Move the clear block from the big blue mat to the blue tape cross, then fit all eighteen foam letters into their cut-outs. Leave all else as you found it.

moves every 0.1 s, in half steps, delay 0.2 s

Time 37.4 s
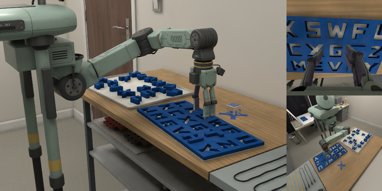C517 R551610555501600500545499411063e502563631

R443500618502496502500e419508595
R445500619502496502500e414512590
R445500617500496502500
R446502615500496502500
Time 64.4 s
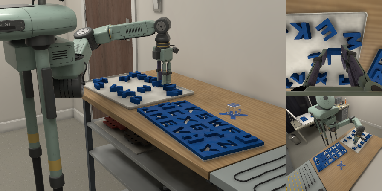C517 R522612665500600502557502418040e434567678

R526494422504434499500
R527498416504430499500e551480483
R527500414504430499500e559494484
R527500414505428497500e563502485
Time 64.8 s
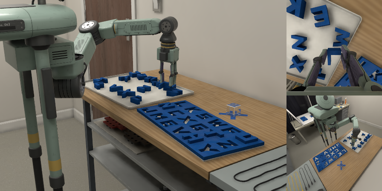C517 R527610649498600505586504449040e441559674

R527500416507428497500e562498481
R527504418507428497500e561490473
R527508418505430495500e565500474
R522512431505440495500e556504478
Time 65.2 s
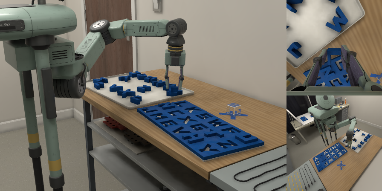C517 R533610631496600508600504500040e454558670

R515518450505454497500
R508522473504472499500
R502520490504488501500
R500512498
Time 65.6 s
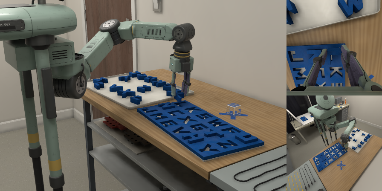C517 R537613619495599510593501537040e466557665

hold
hold
hold
R500502502
R500504502
